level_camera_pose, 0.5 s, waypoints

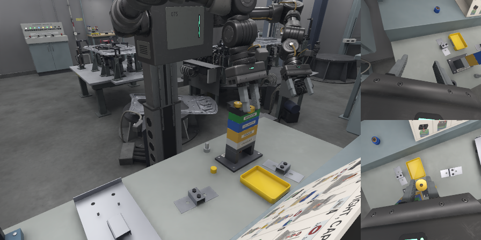R 200 250 577, 18 93 -33, -87 0 -49, 27. L 498 310 853, 9 70 -71, -99 0 -13, 66. Base. Camera 528, -1 45 89, 100 2 0
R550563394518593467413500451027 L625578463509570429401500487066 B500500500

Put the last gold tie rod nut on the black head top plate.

R562561424528593475431501427019
